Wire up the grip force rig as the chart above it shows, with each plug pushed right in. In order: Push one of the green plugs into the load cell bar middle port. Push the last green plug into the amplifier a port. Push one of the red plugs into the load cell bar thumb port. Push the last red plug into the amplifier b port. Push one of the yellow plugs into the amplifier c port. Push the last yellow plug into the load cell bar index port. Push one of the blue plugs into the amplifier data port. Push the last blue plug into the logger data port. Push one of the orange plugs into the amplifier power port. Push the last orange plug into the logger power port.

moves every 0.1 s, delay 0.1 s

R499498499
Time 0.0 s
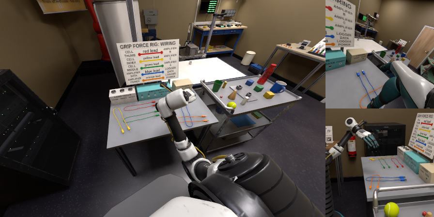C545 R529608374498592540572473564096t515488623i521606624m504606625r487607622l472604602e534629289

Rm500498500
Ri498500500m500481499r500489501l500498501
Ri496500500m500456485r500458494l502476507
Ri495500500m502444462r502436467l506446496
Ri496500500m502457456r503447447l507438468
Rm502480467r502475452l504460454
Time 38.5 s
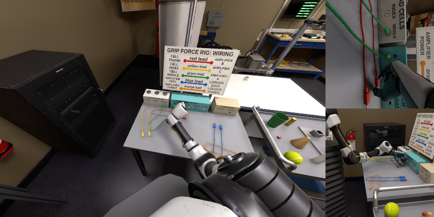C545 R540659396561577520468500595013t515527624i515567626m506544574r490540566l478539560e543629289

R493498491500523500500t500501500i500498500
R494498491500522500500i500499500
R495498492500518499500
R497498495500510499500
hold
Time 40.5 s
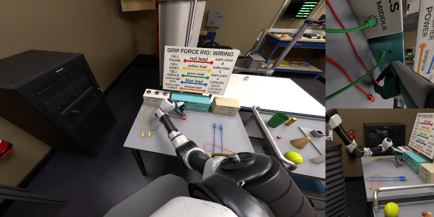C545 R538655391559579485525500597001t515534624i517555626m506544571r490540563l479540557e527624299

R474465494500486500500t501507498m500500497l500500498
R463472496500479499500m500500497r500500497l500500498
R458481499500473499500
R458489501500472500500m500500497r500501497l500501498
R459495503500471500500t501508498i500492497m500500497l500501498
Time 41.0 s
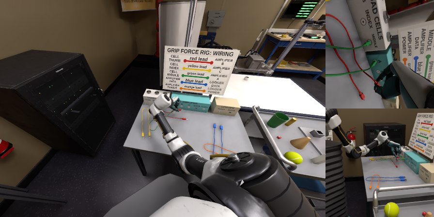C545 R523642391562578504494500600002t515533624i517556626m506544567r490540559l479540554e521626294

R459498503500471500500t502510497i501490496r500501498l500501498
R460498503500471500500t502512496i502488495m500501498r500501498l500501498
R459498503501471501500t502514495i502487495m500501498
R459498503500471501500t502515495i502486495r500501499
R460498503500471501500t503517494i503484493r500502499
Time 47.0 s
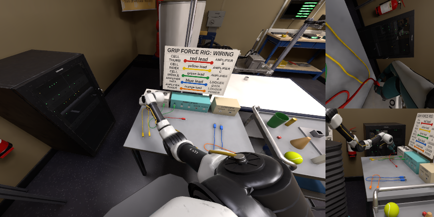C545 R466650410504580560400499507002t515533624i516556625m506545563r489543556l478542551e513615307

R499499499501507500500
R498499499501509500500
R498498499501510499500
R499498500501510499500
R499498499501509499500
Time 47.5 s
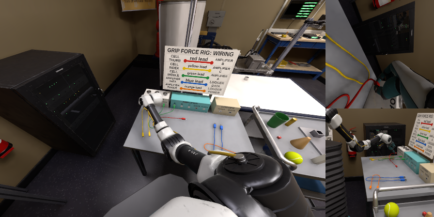C545 R466650411512580559402500520002t515533624i516556625m506545563r489543556l478542551e509616305

R499498499501506500500
hold
hold
hold
R500498499
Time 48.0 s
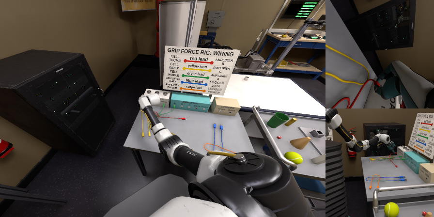C545 R466650411516579559404499527002t515533624i516556625m506545563r489543556l478542551e508616304

R500498500499503500500t502511497i501491497
R500498502499505500500
R499497503499504500500
R500498503500502499500i502490497
R501498503
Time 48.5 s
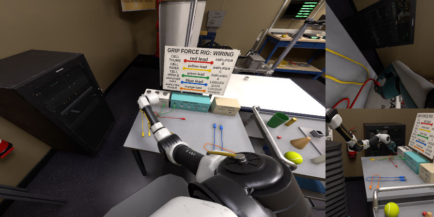C545 R467650412519580557405500532002t515534624i516556626m506545563r489543556l478542551e507615305

R502498503
R502498504500499500500
R502498504500498500500
R501498503t502513496i501488495
Rt502515495i502486494
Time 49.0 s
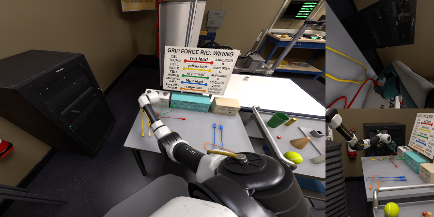C545 R467651414518580557405500530002t516534624i517556626m506545563r489543556l478542551e507614307

Rt502518494i503484493
Rt502520493i503482493
Rt502522491i503480491
Rt502523491i502479491
R502498501t503531485i506470484
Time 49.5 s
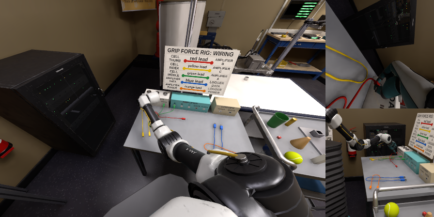C545 R467650414518580557405500530001t516535624i516556625m506545563r489543556l478542551e507613307

R503498502501498500500t504532484i507468482
R503497502501497500500t504533484i507467482
R503497503500496500500
R504497504500496500500
R504497505501496500500
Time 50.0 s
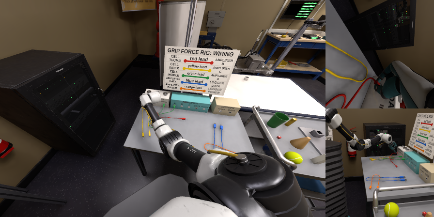C545 R468650415515580558403500525000t516535624i516556626m506545563r489543556l478542551e509613309

R505497505501496500500
R505497506501495500500
R505498507501496499500
R505498508501498499500
R505498509
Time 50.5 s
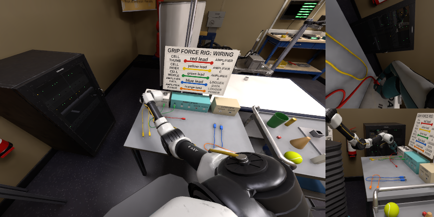C545 R468650416511580559402500519000t518536624i516556626m506545563r489543556l478542551e511612311

R505498509
R505498509
R505497508
R505497508
Rt500532484i507466481
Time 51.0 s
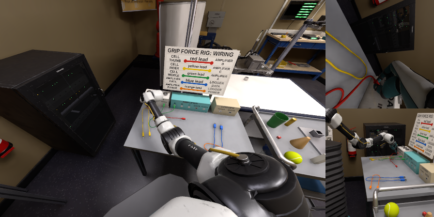C545 R468650417511580558402500518000t519536624i516556626m506545563r489543556l478542551e511611312

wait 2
R504498505501500499500
R503498501500500500500
R501498498
R500498496t501524490i505473487
R500498496t501509498i502490497
Rt501499500i500501500
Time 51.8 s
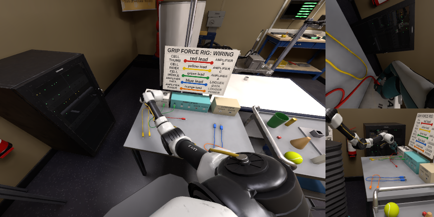C545 R468650416510581558402500518000t517536624i516556626m506545563r489543556l478542551e511612310

R500498497t501497500i500503500
Rt501495499i499504499
Rt499492500i499508499m500498503r500498503l501498502
Rt498495501i499508499m500499504r500499503l500499503
Ri499505500m500499508r500498507l501498506
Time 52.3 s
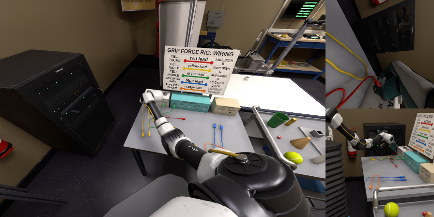C545 R468650415511581558402500518010t518529624i515563625m506544564r490542557l478541552e511612310

R499497498t498499500m500500505r500499504l500500504
R499490494t499500500
R500483488i500499500m500500502r500500502l500500502
R508477480500503500500m500500502
R519476476500507499500m500500502r500500502
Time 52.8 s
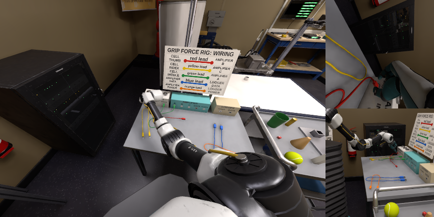C545 R468646412511581558402500518013t516527624i515567625m506543571r490541563l478540557e511615306

R529481476500516500500m500500502r500500502l501500501
R534487479500524500500m500500502l501500501
R535494482499529500500m500500502
R534497485500531500500r500499501
R533498486500531500500
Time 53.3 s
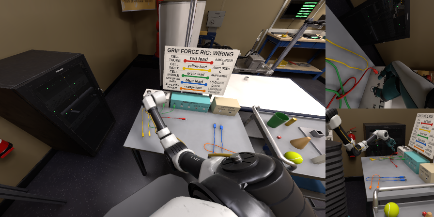C545 R483640402529581551413500550012t516528624i515567625m507543573r490541565l479540559e514624296

R533498486500531499500
R534497487500531499500
R534498487500531500500
R534498488500531500500
R534499488500531500500
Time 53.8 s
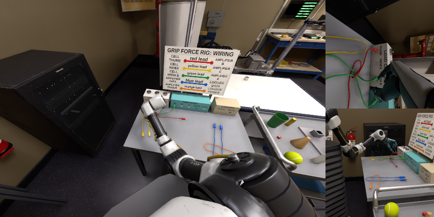C545 R501640395550582529450499587012t516528624i515567625m507543574r490540566l479540559e515626291

R534500488500530499500
R535501488500530499500
R535502488500530500500
R534503488500528500500
R532506488500522500500
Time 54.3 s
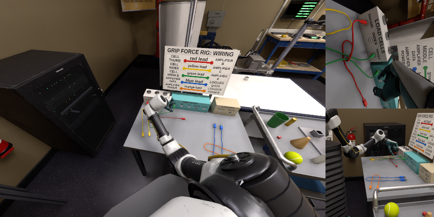C545 R518641388557582501499499600012t516528624i515567625m507543574r490540566l479540559e519626294

R528508489500515500500
R522509491499509499500
R517508493499505499500
R509504495
R503501497
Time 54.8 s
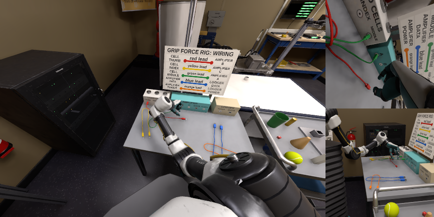C545 R530646384557582489519500598012t516528624i515567625m507543574r490540566l479540559e525627293

hold
hold
hold
R504504499
R508511498501499500500
R512518497
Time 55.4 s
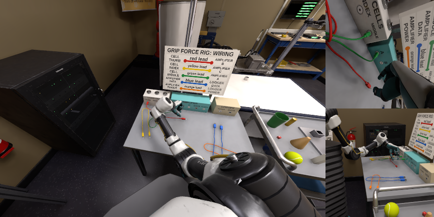C545 R531648383557582489519500598012t516528624i515567625m507543574r490540566l479540559e527628292

R512520497500499501500
R509519497500499501500
R506516498
R503512498
R502508499
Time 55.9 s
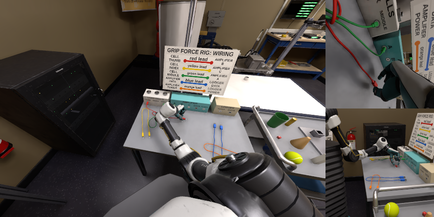C545 R536657383556582490517500599012t516528624i515567625m507543574r490540566l479540559e531629289

hold
R500500499
hold
hold
R500499499500500499500t500505500i500495500
hold
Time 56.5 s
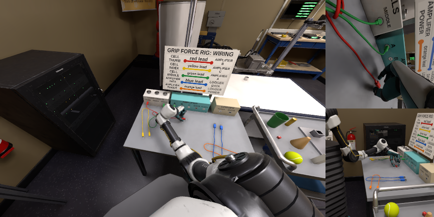C545 R536659383556582490517500599011t515528624i515566626m507543574r490540566l479540559e532629289

R499498499500500498500i500494500
Rt501505500i501494500
R499499499500500498500t500504500i501494500
Rt500504500i501494500
R499498499t500501499i500497499
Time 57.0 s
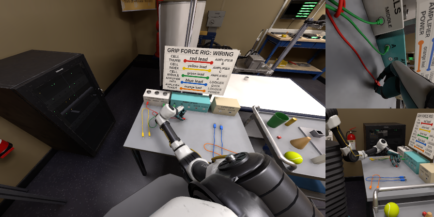C545 R536659383559580490517500599002t515534625i516559626m507543574r490540566l479540559e531629289

R499496498t501507498i501492497m500500499r500501499
R500489499t501513496i502487495m500500497r500500497l500500497
R500481499500498500500t501510497i501491497
R499479500500489500500t501508498i501493498m500500497r500500497l501500497
R498481499500479500500m500500497r500500497l501501498
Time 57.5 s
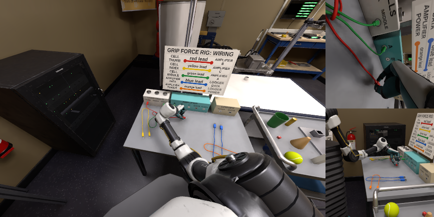C545 R536654383559580493512500599000t515535624i516557626m507543571r490540563l479540556e532629289

R499486499500472499500t501507498m500500497l501501498
R500489500500470500500t501509497i502491497m500500497r500500497l500500498
R500493501500469500500t501511496i502489496m500500497l500500498
R499494502500469501500t501512496i502487495m500500497r500501497l500500498
R498496503500469501500t502514495i502486494m500500497l500501498
